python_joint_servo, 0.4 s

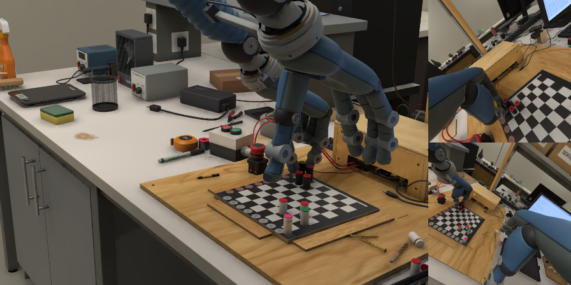R joints 153 3 -1 124 2 8 -5, 639 -283 217, 0 0 -100, 100 0 0, 154, tips 26 -17 196, 37 167 199, 7 168 200, -22 168 194. L joints 112 -18 -1 65 15 -9 -6, 893 43 45, 0 0 -100, -98 17 0, 0, tips 27 -57 197, 30 -94 200, 11 -70 103, -19 -67 91. Torso joints 280. Camera -33 -989 583, 52 78 -34, 83 -55 0
right.servo_j([2.668, 0.048, -0.018, 2.159, 0.031, 0.144, -0.082])
right.gripper.move(0.154)
right.move_thumb(0.026, -0.017, 0.196)
right.move_index(0.037, 0.167, 0.199)
right.move_middle(0.007, 0.168, 0.200)
right.move_ring(-0.022, 0.168, 0.194)
left.servo_j([1.950, -0.312, -0.023, 1.127, 0.269, -0.162, -0.098])
left.gripper.move(0.000)
left.move_thumb(0.027, -0.057, 0.197)
left.move_index(0.030, -0.094, 0.200)
left.move_middle(0.011, -0.070, 0.103)
left.move_ring(-0.019, -0.067, 0.091)
torso.move(0.280)

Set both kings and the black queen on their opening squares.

left.servo_j([1.988, -0.310, -0.015, 1.146, 0.269, -0.180, -0.098])
left.move_thumb(0.027, -0.066, 0.195)
left.move_index(0.031, -0.085, 0.197)
left.move_middle(0.011, -0.072, 0.101)
left.move_ring(-0.019, -0.069, 0.090)
